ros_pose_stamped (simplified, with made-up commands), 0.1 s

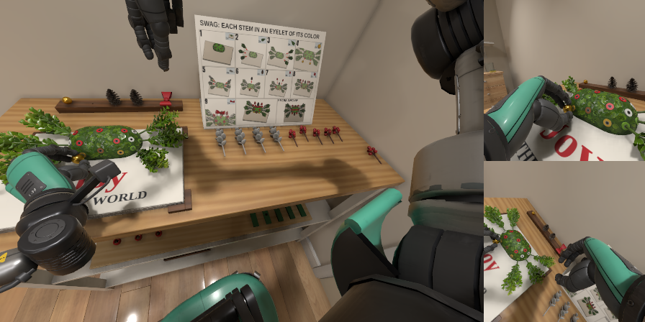R 511 -82 1054, 9 2 -100, 98 16 9, 21, tips 15 29 124, 24 65 125, 6 65 125, -10 40 66, -21 39 60. L 548 128 847, 78 -16 -61, -56 -61 -56, 11, tips 15 -31 124, 24 -57 125, 6 -58 125, -10 -43 56, -22 -42 51. Base. Head -30 36. Camera 194 -44 1161, 51 -40 -76, -48 -87 14
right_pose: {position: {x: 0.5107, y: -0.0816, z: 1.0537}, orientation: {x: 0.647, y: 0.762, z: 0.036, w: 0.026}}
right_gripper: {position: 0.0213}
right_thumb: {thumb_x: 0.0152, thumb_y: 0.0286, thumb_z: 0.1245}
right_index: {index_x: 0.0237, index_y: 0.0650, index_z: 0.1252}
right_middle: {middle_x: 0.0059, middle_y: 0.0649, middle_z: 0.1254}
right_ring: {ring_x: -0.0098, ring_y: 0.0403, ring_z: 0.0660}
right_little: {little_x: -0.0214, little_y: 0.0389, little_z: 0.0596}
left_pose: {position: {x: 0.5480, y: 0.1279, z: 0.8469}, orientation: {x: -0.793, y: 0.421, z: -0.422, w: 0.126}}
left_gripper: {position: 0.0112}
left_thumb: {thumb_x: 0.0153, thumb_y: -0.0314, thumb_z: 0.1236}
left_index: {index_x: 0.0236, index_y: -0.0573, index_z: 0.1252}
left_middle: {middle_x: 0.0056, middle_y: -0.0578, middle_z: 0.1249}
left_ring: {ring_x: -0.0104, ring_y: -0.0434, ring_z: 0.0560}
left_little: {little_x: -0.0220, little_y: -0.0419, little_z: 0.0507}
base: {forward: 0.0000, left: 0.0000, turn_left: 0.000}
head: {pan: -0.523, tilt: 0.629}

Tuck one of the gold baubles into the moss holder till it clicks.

right_pose: {position: {x: 0.5112, y: -0.0816, z: 1.0534}, orientation: {x: 0.647, y: 0.762, z: 0.036, w: 0.025}}
right_gripper: {position: 0.0214}
right_thumb: {thumb_x: 0.0153, thumb_y: 0.0278, thumb_z: 0.1240}
right_index: {index_x: 0.0237, index_y: 0.0652, index_z: 0.1253}
right_middle: {middle_x: 0.0059, middle_y: 0.0651, middle_z: 0.1255}
right_ring: {ring_x: -0.0099, ring_y: 0.0403, ring_z: 0.0657}
right_little: {little_x: -0.0211, little_y: 0.0383, little_z: 0.0594}
left_pose: {position: {x: 0.5487, y: 0.1276, z: 0.8455}, orientation: {x: -0.793, y: 0.421, z: -0.421, w: 0.126}}
left_gripper: {position: 0.0155}
left_thumb: {thumb_x: 0.0153, thumb_y: -0.0286, thumb_z: 0.1237}
left_index: {index_x: 0.0230, index_y: -0.0601, index_z: 0.1252}
left_middle: {middle_x: 0.0056, middle_y: -0.0605, middle_z: 0.1249}
left_ring: {ring_x: -0.0106, ring_y: -0.0436, ring_z: 0.0559}
left_little: {little_x: -0.0216, little_y: -0.0419, little_z: 0.0507}
base: {forward: -0.0001, left: 0.0000, turn_left: 0.000}
head: {pan: -0.521, tilt: 0.629}
